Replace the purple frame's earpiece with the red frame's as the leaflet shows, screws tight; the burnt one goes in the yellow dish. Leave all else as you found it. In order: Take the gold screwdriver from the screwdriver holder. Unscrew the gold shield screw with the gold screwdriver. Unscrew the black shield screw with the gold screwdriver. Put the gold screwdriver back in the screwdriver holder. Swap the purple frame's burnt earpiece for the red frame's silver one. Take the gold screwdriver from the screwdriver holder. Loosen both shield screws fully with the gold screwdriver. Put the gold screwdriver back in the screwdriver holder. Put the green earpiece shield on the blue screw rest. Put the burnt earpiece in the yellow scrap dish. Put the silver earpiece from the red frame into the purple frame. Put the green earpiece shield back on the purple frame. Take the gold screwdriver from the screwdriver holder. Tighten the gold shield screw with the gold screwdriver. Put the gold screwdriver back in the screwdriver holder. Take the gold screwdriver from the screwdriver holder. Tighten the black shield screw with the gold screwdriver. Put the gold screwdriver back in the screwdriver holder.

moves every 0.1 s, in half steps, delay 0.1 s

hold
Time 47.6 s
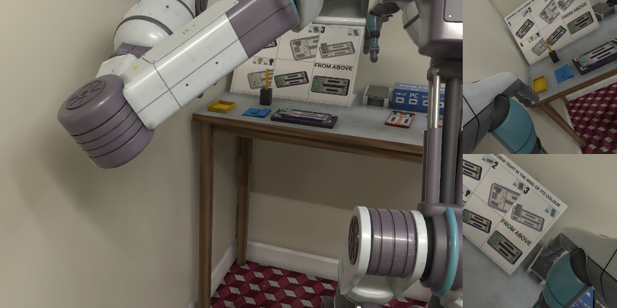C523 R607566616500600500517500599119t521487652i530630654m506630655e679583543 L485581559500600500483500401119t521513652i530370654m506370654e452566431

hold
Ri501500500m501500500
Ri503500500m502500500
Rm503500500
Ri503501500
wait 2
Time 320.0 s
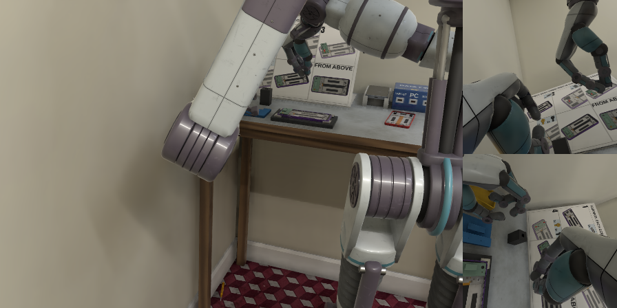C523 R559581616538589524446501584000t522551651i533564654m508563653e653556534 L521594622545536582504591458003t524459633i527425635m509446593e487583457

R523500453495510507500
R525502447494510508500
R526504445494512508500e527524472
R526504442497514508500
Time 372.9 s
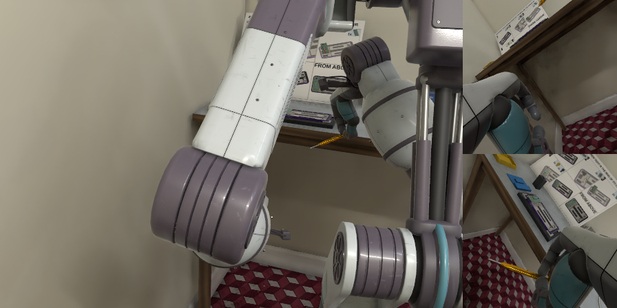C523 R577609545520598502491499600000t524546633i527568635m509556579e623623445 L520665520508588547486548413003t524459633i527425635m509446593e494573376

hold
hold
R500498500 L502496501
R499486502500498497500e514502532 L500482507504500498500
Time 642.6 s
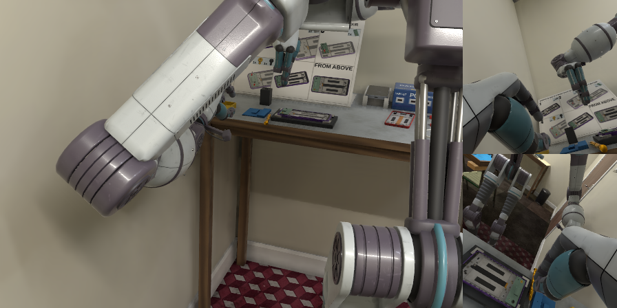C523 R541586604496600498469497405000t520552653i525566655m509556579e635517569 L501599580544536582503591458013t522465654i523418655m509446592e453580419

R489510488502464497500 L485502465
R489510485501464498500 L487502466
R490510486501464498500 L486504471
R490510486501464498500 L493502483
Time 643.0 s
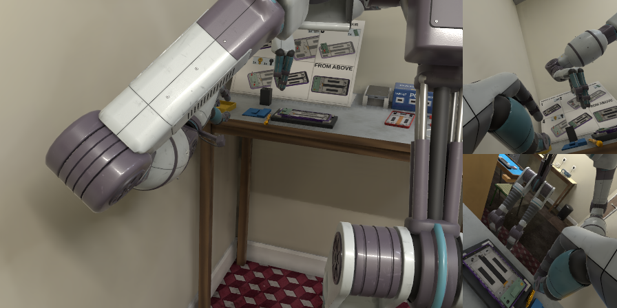C523 R539589601497600498500498400000t520552653i525566655m509556579e624517568 L498599572544536582504591458013t522465654i523418655m509446592e453574411

R488510486501464498500
R489510488501464498500
R489512488501464498500e465508495
R490510486501466498500e470520494
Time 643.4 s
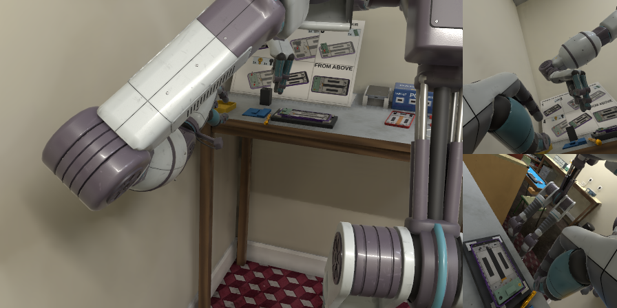C523 R537591598498600498523499403000t520552653i525566655m509556579e618517567 L497599570544536582504591458013t522465654i523418655m509446592e453573410

R489510485501466498500
R490508486501466498500
R490510486501466498500
R490512486501466498500
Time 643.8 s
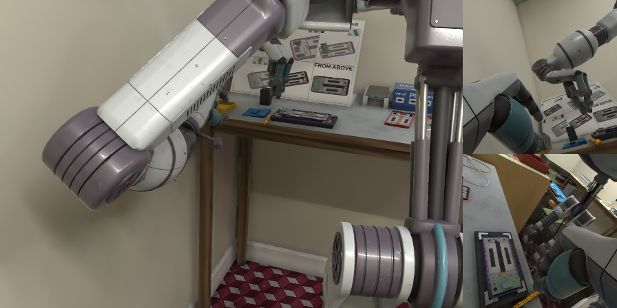C523 R535593595499600498548499412000t520552653i525566655m509556579e612519566 L497599570545536582504591458013t522465654i523418655m509446592e453573410

R489512488501468498500
R489510488501468498500
R492508487502468501500e490510498
R494508488502470501500e497522498
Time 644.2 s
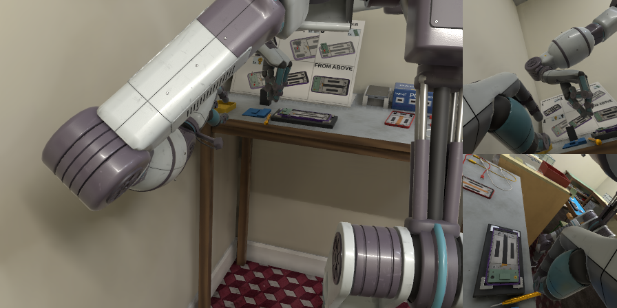C523 R532595592500600499570499429000t520552653i525566655m509556579e607519565 L497599570545536582504591458013t522465654i523418655m509446592e453574410

R495508489500472500500 L500500500
R494506491501472498500
R491504491503472500500
R491504491502474501500
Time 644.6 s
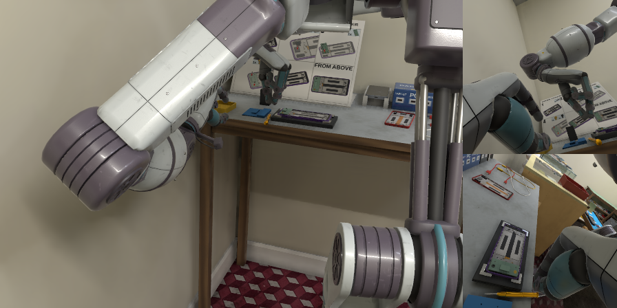C523 R532597590500600499582499443000t520552653i525566655m509556579e606520564 L497599570545536582504591458013t522465654i523418655m509446592e453574410

R495502494500474500500
R496504495500476500500e498506499
R498504496500478500500
R500504497500480500500
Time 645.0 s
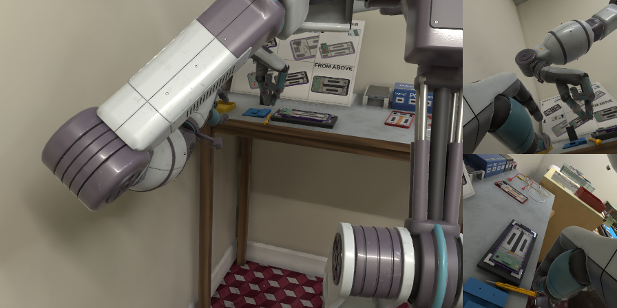C523 R530598589500600499592500460000t520552653i525566655m509556579e605519564 L497599570545536582504591458013t522465654i523418655m509446592e453574410

R498500499503482500500
R498502499503488500500
R500500500500496500500
hold
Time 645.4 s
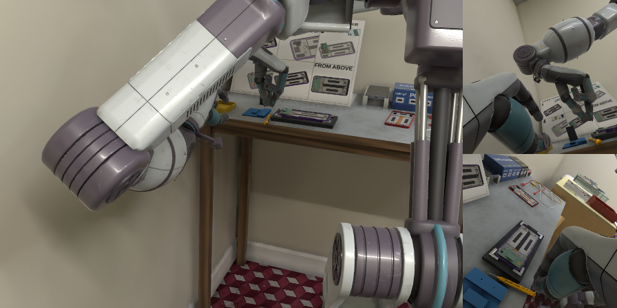C523 R530598589500600500596500473000t520552653i525566655m509556579e605518564 L497599570545536582504591458013t522465654i523418655m509446592e453574410

hold
Rt503518494i503484494
Rt502510497i501493498m500500501
Rt500486503i498520503m500499504
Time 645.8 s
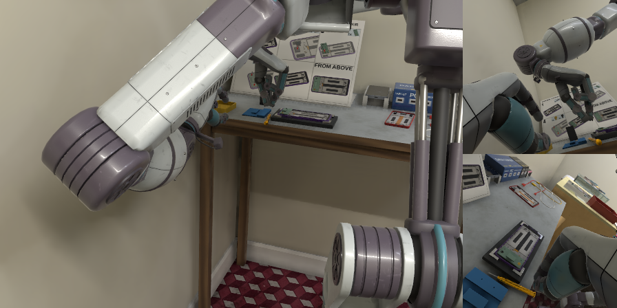C523 R530598589500600500596500473000t520553653i525566655m509556579e605519564 L497599570545536582504591458013t522465654i523418655m509446592e453574410

Rt498461504i497540503m500498509
Rt499448502i497554499m500500509
Rt502448496i499542495m500500508
Rt503470495i500524494m500500506
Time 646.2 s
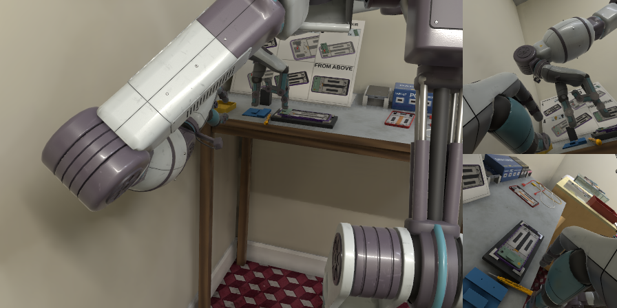C523 R530598589500600500596500472053t519510657i521613657m509555588e605519564 L497599570545536582504591458013t522465654i523418655m509446592e453574410

Rt501483496
hold
Rt500497499
hold
hold
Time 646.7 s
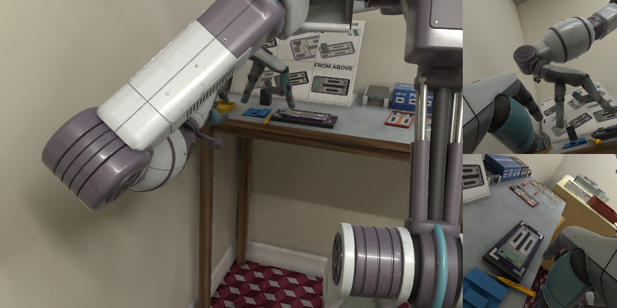C523 R530598589500600500596500472082t521486652i522624655m509554593e605519564 L497599570545536582504591458013t522465654i523418655m509446592e453574410

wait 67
R500502500t500507502i500499500
R500504500t500510502i500496500
R497506500t500512501i500493500
R497506500t500512500i499494499
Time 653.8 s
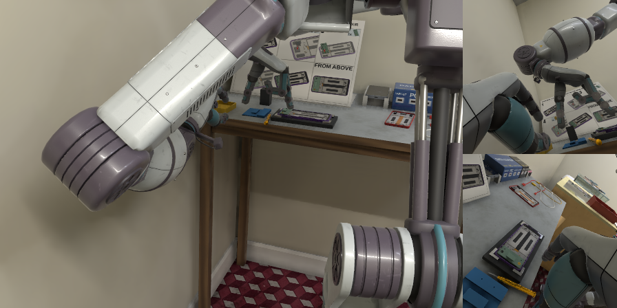C523 R530598589500600500596500472074t522492653i522618656m509554593e605519564 L497599570545536582504591458013t522465654i523418655m509446592e453574410

R500508500t500510499
R501508498t500510500i500495499e503512500
R501510498t500509499i500493499
R500512500t500509495i500491496e502522497
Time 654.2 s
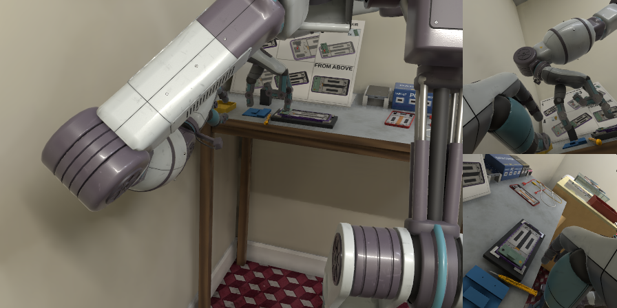C523 R530600589500600500596500472056t522506653i521611655m509554593e605520564 L497599570545536582504591458013t522465654i523418655m509446592e453574410

R499512502t502511487i501490490
R500514500t502511482i502490485
R500514500i503491485e500514497
R501516498t500506492i502492490
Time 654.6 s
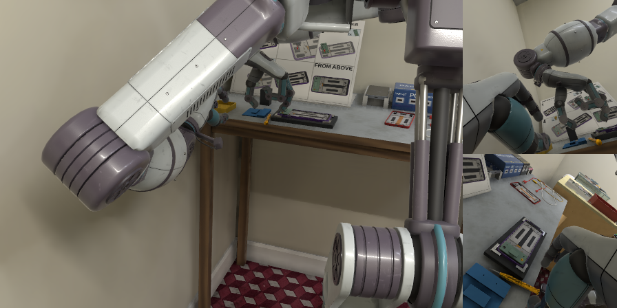C523 R530603589500600500596500472034t523521641i523597645m509554593e605524564 L497599570545536582504591458013t522465654i523418655m509446592e453574410

R500518497t500507497i501491496
R498518499t500510499i501490499
R498518499i501495500e498516496
R500516500i501495500e501522496
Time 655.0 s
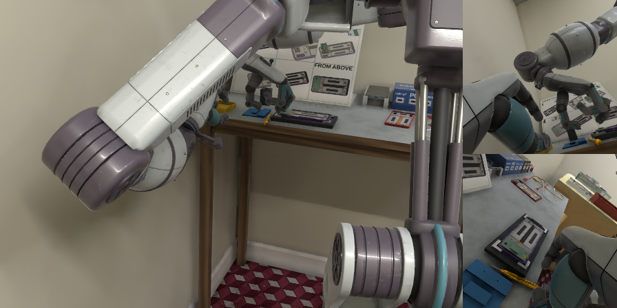C523 R529606588500600500596500472020t524530633i525585635m509554593e604527563 L497599570545536582504591458013t522465654i523418655m509446592e453574410

R500516500t500503500i500499500
R501516498t501499499i501495499m500500499e501518496
R500514497t500497500i500499500m500500501
R501512498t501500500i500498500
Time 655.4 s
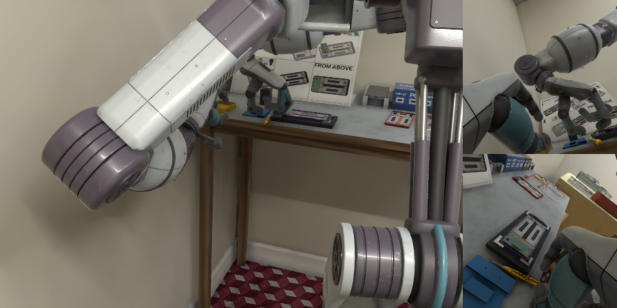C523 R529610588500600499596500472013t524535633i526581635m509554593e604531562 L497599570545536582504591458013t522465654i523418655m509446592e453574410

R500510497t500504501m500500501
R498508499t500501500
Rt500506498i501493498m500500497
R500502500t500501500i500500501m500500499
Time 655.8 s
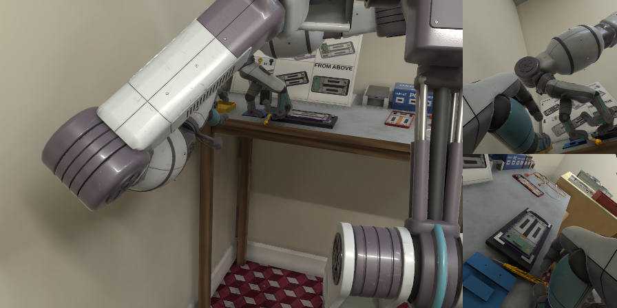C523 R529612588500600500596500472011t524536634i526579635m509554593e604532561 L497599570545536582504591458013t522465654i523418655m509446592e453574410

Rt500501500i500499500
Ri500504501m500500501
Ri500502500m500500501
R502504501
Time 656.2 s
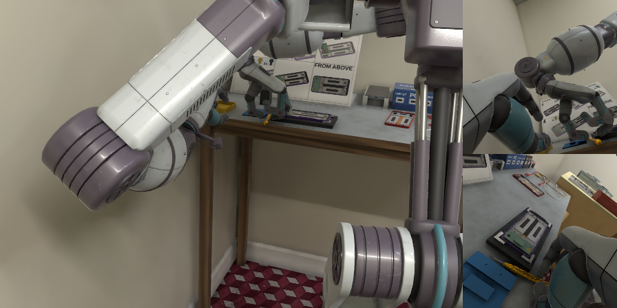C523 R529612588500600500596500472008t524537633i526577635m509554592e604532561 L497599570545536582504591458013t522465654i523418655m509446592e453574410

R502510501
R502512501e501514496
R499510502
R499508502e501514496
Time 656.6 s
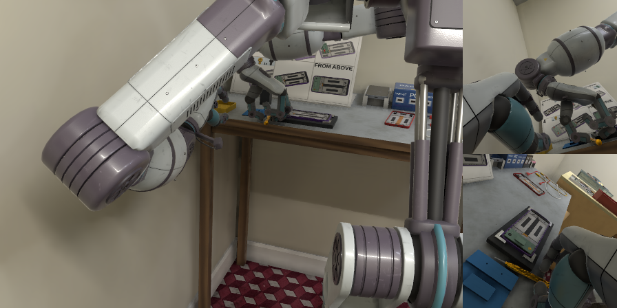C523 R530614588500600500596500473009t524537633i526579635m509554593e604534561 L497599570545536582504591458013t522465654i523418655m509446592e453574410

R500506500
hold
hold
hold
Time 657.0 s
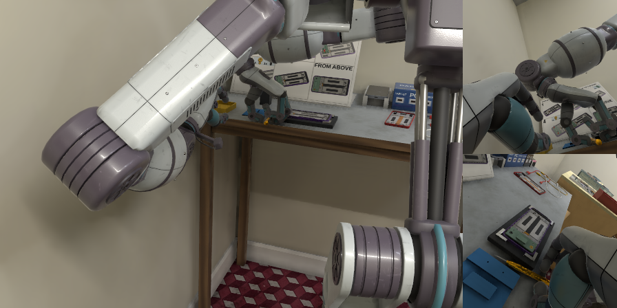C523 R530615588500600500596500472009t524537633i526579635m509554593e604536560 L497599570545536582504591458013t522465654i523418655m509446592e453574410

Rt500504500i500497500
Rt500505500i500496500
Rt500505500
Ri501496500
Rt500502500i501496500
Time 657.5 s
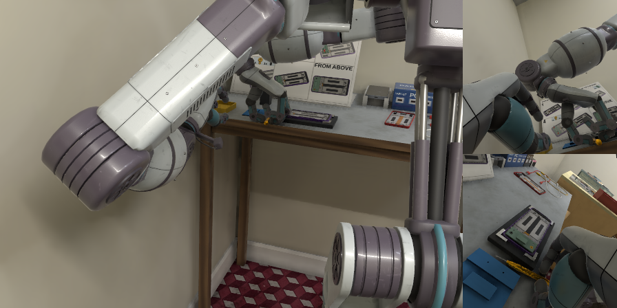C523 R530615588500600500596500472002t524542633i527575635m509554593e604536560 L497599570545536582504591458013t522465654i523418655m509446592e453574410

Rt500502500i501496501
Rt500503500i500496501
Rt500504500i500496500
Rt500504500i500495500
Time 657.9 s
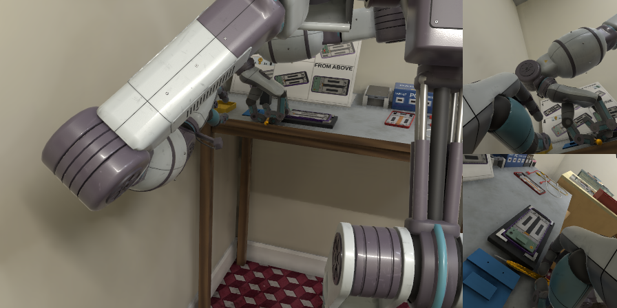C523 R530615588500600500596500472000t524544633i527570635m509554593e604536561 L497599570545536582504591458013t522465654i523418655m509446592e453574410

Rt500500499i500499499
Rt500501498i500498498m500500498
Rt501503498i501497498m500499496
hold
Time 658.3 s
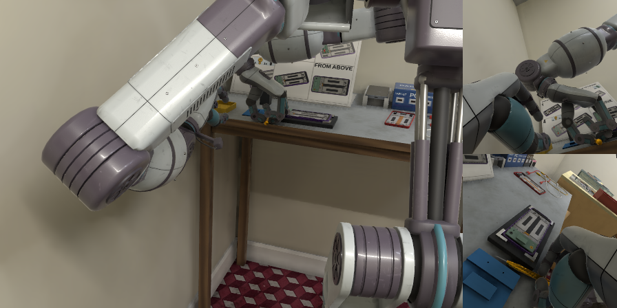C523 R530615588500600500596500472000t524545633i527569635m509554592e604536560 L497599570545536582504591458013t522465654i523418655m509446592e453574410

Rm500500496
Rt500503499m500500496
Ri500496499m500500496
Rm500500496
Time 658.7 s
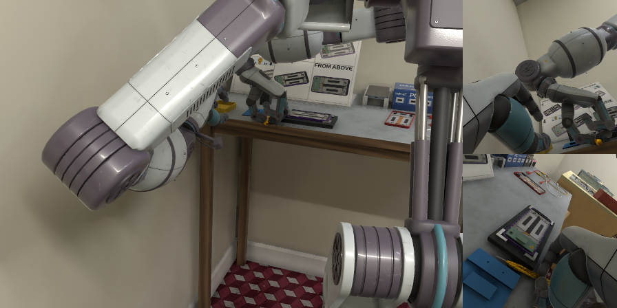C523 R530615588500600500596500472000t524545633i528569635m509554586e604536560 L497599570545536582504591458013t522465654i523418655m509446592e453574410

R500498500
R498496499m500500496
R500492500t501504499i501496498m500500496
R500486500
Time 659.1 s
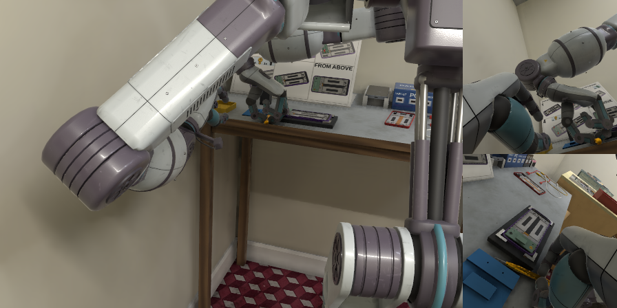C523 R529615588500600500596500472000t524545633i527568636m509554582e604535561 L497599570545536582504591458013t522465654i523418655m509446592e453574410

R502482501m500501498e501482506
R500482500
R500482500
R500482500e501482506
